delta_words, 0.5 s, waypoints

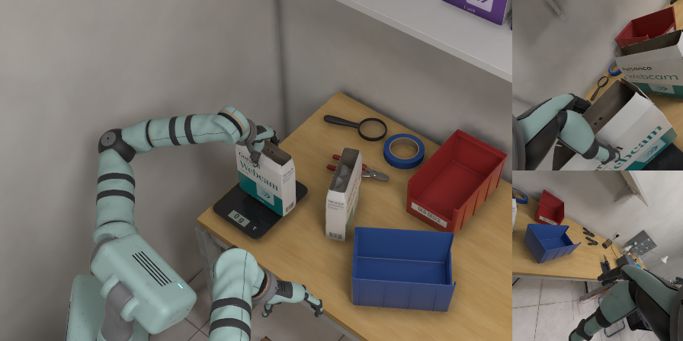R -25 1343 775, 0 100 0, 100 0 6, 81, tips 13 -10 103, 18 89 104, 3 89 105. L -78 1469 1295, 0 100 -1, -66 -1 -75, 49, tips 12 -3 105, 18 -64 105, 4 -65 105. Camera 1674, -5 76 65, 100 7 0

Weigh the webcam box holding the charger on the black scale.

R right 0 tipaway 0 L left 10 down 5 away 22 tipaway 0 close 15t501476498i499515497m500508498
